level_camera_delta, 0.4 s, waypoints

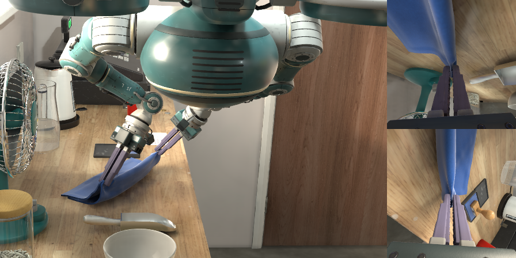R -65 627 1699, -61 76 24, -67 -65 36, 4. L -192 626 1455, -44 80 -41, 84 20 -51, 4. Camera 697, 2 31 95, 100 -5 0

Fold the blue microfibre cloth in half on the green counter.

R537539487493493491496 L549540478501494493498
